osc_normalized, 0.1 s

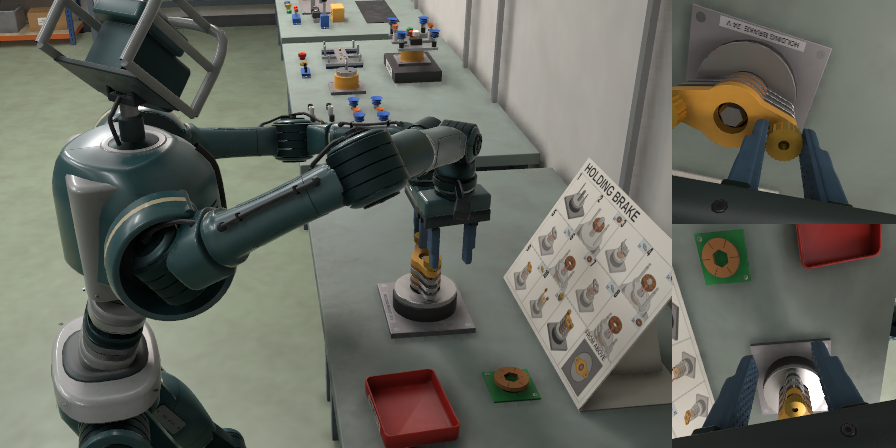R 507 -155 207, 0 1 -100, -100 7 0, 47. L 545 49 136, 0 0 -100, 16 99 0, 28. Base. Camera -27 -1226 883, 27 85 -46, 95 -31 -1

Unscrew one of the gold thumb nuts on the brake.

[0.000, 0.000, 0.000, 0.000, 0.000, 0.000, 0.14, 0.000, 0.000, 0.000, -0.002, -0.002, 0.327, 0.99, 0.000, 0.000, 0.000]
